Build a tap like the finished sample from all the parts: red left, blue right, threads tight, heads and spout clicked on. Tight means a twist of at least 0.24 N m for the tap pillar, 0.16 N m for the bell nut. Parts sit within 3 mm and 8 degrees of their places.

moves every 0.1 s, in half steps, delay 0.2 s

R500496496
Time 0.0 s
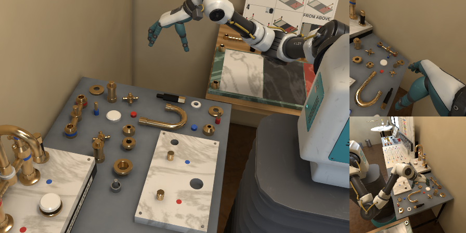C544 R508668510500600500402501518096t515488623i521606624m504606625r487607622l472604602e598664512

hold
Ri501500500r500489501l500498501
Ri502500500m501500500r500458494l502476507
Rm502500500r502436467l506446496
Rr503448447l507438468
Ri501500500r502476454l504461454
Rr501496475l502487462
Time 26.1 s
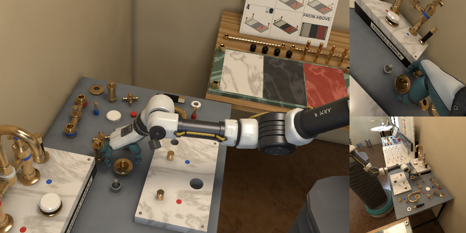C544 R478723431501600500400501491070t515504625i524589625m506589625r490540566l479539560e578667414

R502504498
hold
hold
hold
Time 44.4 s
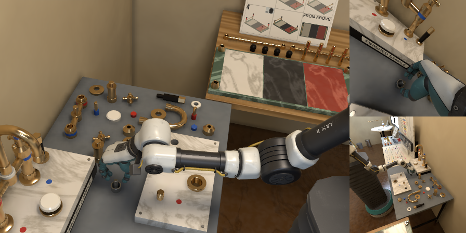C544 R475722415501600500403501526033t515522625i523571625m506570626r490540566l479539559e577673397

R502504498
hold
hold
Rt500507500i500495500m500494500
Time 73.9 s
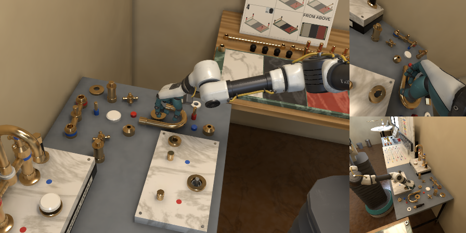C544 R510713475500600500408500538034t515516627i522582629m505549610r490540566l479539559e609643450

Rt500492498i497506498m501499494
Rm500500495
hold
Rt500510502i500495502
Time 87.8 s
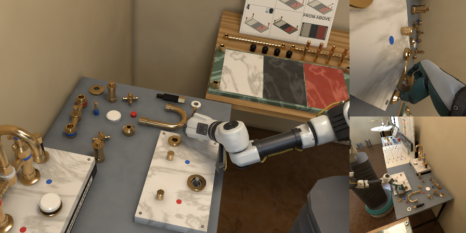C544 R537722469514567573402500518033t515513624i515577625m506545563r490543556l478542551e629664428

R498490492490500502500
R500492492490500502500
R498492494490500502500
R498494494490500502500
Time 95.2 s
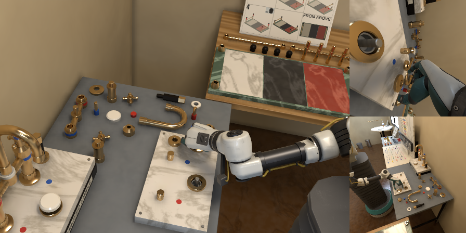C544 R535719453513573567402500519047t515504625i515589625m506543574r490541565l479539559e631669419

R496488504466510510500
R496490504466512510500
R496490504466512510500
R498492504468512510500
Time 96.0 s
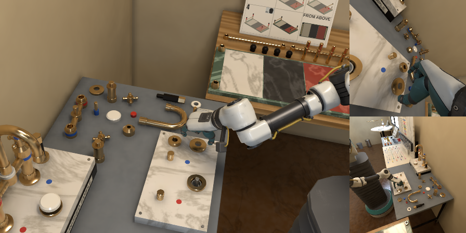C544 R534715453508595529406498533047t515504625i515589625m506543574r490540566l479539559e629646445

R496492504474510508500
R496496500482506504500e422392538
R496500496488504502500e444436520
Re472472506
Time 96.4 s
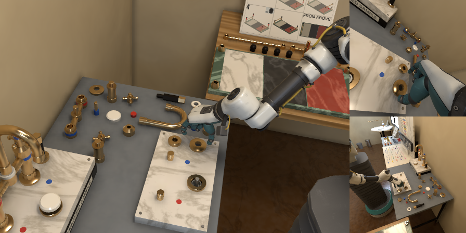C544 R534714454502600507409499540047t515504625i515589625m506543574r490540566l479539559e620622459

hold
hold
hold
R500496498
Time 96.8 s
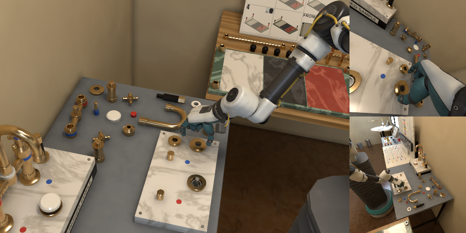C544 R533715453501600503409500542047t515504625i515589625m506543574r490540566l479539559e612613461

hold
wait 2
Rt500497500i500504500
Rt500491500i500510500
Rt500486499i500514499
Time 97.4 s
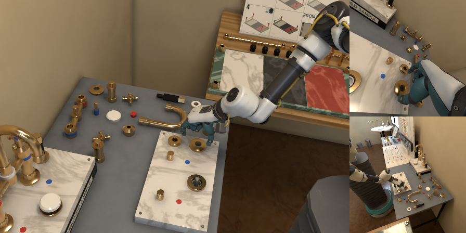C544 R533715453501600503409500542047t515504625i515589625m506543574r490540566l479539559e613613461

Rt500487498i500512498
hold
hold
hold
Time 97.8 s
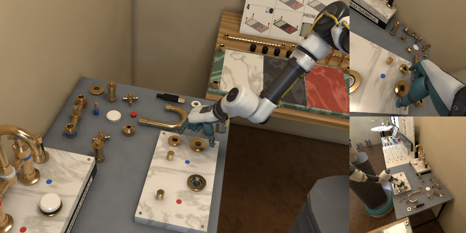C544 R533715453501600503409500542064t515493624i515602625m506543574r490540566l479539559e613613461

hold
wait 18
R500496502500504500500t500504501i500498501e526524494
R502498502500508500500t501516501i500489502e548554486
R504500500500516500500t500517498i500489502
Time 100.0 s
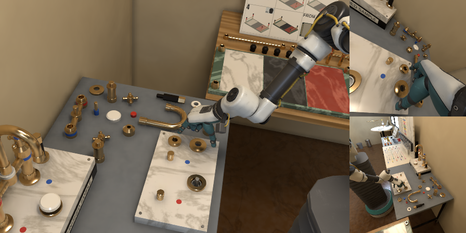C544 R533715453501600503409500542072t515488623i515606624m506543574r490540566l479539559e613613461

R504502498502522500500t500514495i500487499
R504502500502528502500t500506496i500490494
R504504500502532502500t500503501i500498500
R504504502500534502500t500507499i500494502m500500498r500500498l500500498
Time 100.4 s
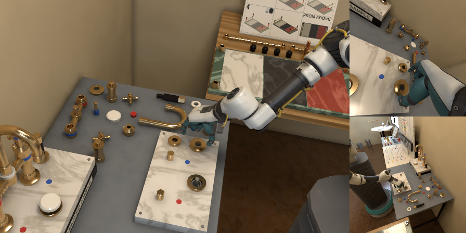C544 R534715454502600503414500550048t515505622i515593626m506543574r490540566l479539559e623626457

R504506502500536500500t503499499i500499498m500501500r500501500l501500500
R504506504502536500500t500498498i500497495r500500501
R504506502502534500500t498496499m500500501r500500501l500500501
R504506502502532502500
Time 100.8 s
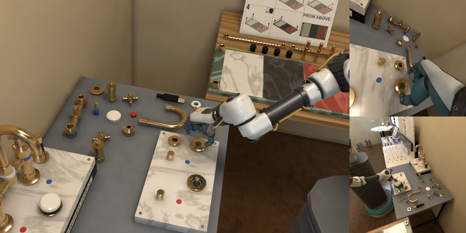C544 R535716454501600503427499569038t515511620i515585625m506543573r490540565l479539558e628640450

R504504502500528502500
R502502500500520500500
R500500500500512500500
Rt501500500
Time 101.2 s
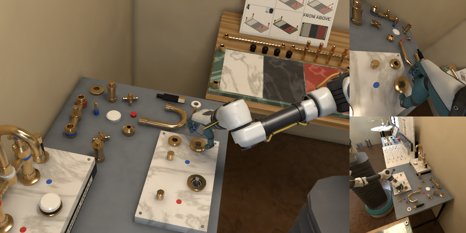C544 R536718455501600503443498582043t514507619i515586620m506544574r490540566l479539559e628651442

R498498500502502500500
hold
hold
hold
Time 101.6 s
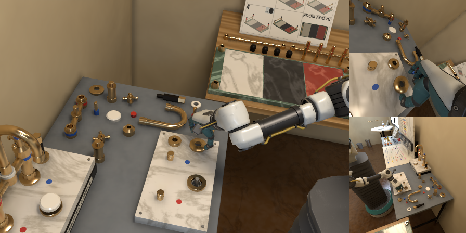C544 R536719455501600503449498586043t514507619i515586620m506543574r490540566l479539559e628653440

R500500496t501502498i500499500
R500504496498500500500t501505500i501495500m500500499r500500499l500500499
R500510498t500501498i500498496m500500501r499500500l501500500
R500516500496502502500t500501500i500499500m500501500r499500500
R500518498496502502500t500504499i500497500m500500498r500500499l500500499
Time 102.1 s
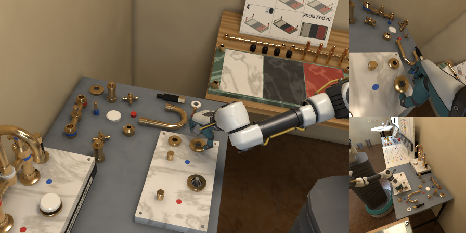C544 R536719455501600503449498586040t515509618i515585620m506543574r490540566l479539559e628654439

R498516498496502502500t500499500i500500499m500500499r501500500l500500501
R498512498t500503500i500496498r501500499l500500499
R498508496t501505500i501495498m500500497r500500497l500501498
R498502496t500499498i500502499m500500501r500500501l500500501
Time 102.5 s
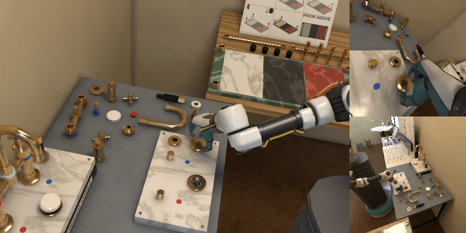C544 R536723455500600500450500587036t515512618i515581619m506544573r490540565l479539559e628656438

Rt500496498i500504499l500500501
Rr500500502
R500498498t500498499
hold
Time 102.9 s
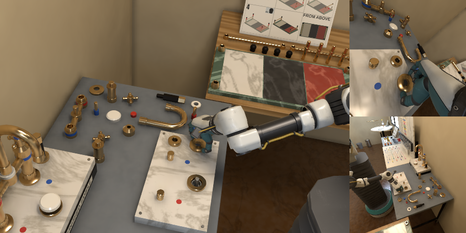C544 R536724455500600500450500587036t515512616i515582616m506543573r490540565l479539559e628657436

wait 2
R500500498
R500502500
R500504500502500500500
R498504498
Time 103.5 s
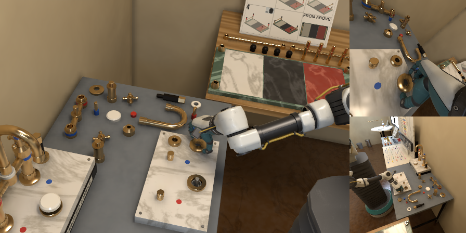C544 R536724455500600500450500587039t515510615i515584616m506544574r490540566l479539559e628657436

R498504498
R498504500
hold
R500500498
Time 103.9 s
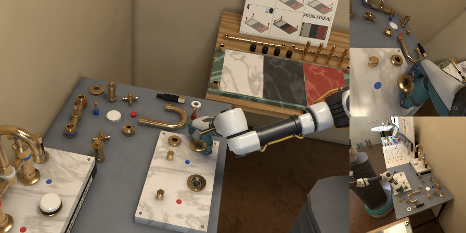C544 R536726455500600501450499587039t515510615i515584616m506544574r490540566l479539559e628658435

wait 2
Rt500502498i500499500
Rt500504500i500496500m500500499r500500499l500500499
R500500498t500506500i500494499m500500497r500500497l501500497
R500502498t500505500
R500504498m500500497r500500497
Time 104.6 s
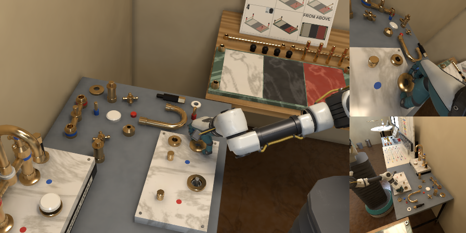C544 R536726456500600501450499587036t515512614i515582616m506544574r490540565l479539559e628658435

Rm500500497r500500497l500500498
R498504500m500500497l500500498
Ri500498499m500500497r500500497l500500498
Rt501504500m500500497l500501498
Rm500500497r500501498
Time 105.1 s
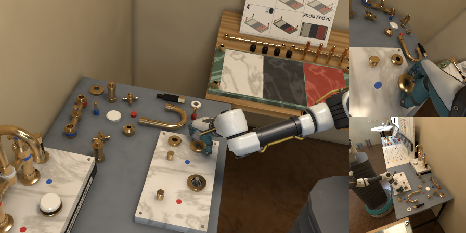C544 R536726455500600500450500587035t515512614i515579615m506544569r490540561l479539555e628659435

Rt501504499
Rm500501498r500501499l500501499
Ri501498499r499501499
Rl500501499
R500502498r500501499
Ri500498499r500501499
Rt500504500
R498504498
hold
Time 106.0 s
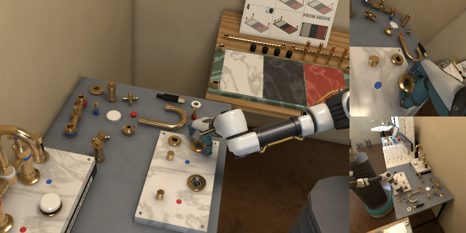C544 R536727455500600501450500587035t515513612i516579614m506545564r490542558l478541552e628659434

Rt501504500
R500504500i500497499
hold
hold
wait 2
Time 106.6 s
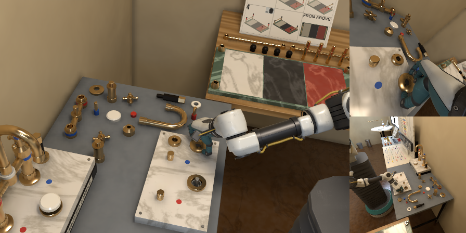C544 R536727455500600500450500587034t515513612i515579613m506545564r490542557l478541552e628659434

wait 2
R498502500
R498500500
R498496500
R500494498t501505499
R500492498
R498488496
R498486498t500503500
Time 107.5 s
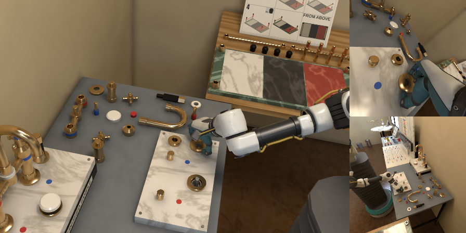C544 R536727456500600500450500587034t515513612i515579613m506545564r490542557l478541552e628659434

R500486498
R498488498t500501500i501499499
R498490498
Ri500500499
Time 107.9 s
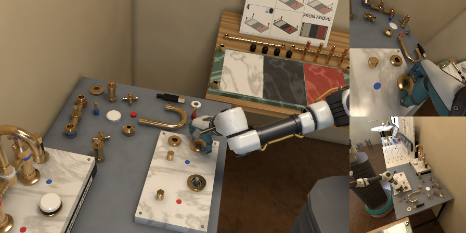C544 R536725456500600501450499587029t516517611i515577612m506545564r490542557l478541552e628657436

Rt500501495i500500496m500499510r500498509l501498507
hold
Rt500500496i500499497
Rt501503499i501497499l500500502
